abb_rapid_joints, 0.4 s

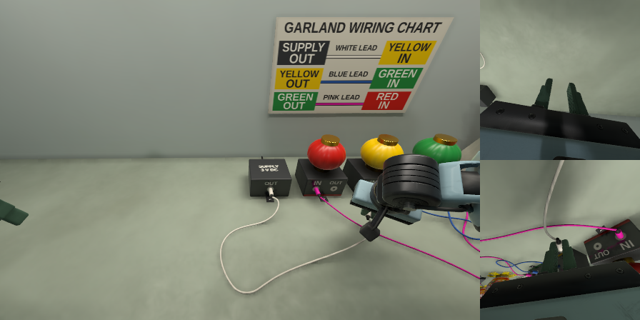R joints 143 55 -122 118 -115 75 -81, 541 -327 886, 42 -26 -87, 52 85 -1, 11. L joints 149 81 -94 124 -81 95 -146, 423 379 1022, 26 -4 -96, 17 99 0, 30. Torso joints 356. Base. Camera 220 0 1274, 82 0 -58, 0 -100 0
T_ROB_R: MoveAbsJ [143.3,54.7,-121.8,118.0,-115.3,75.4,-81.2], vmax, fine, tool0;
T_ROB_R: g_MoveTo 10.5;
T_ROB_L: MoveAbsJ [149.3,81.1,-94.4,124.2,-81.3,94.6,-145.9], vmax, fine, tool0;
T_ROB_L: g_MoveTo 29.8;
Set_torso [356.0];
Set_base [0.0,0.0,0.0];

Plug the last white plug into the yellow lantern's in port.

T_ROB_R: MoveAbsJ [141.5,67.3,-120.5,107.2,-109.1,55.5,-129.8], vmax, fine, tool0;
T_ROB_R: g_MoveTo 0.0;
T_ROB_L: MoveAbsJ [149.4,81.0,-94.3,124.1,-81.2,94.7,-146.0], vmax, fine, tool0;
Set_torso [354.8];
Set_base [0.0,-0.1,0.0];
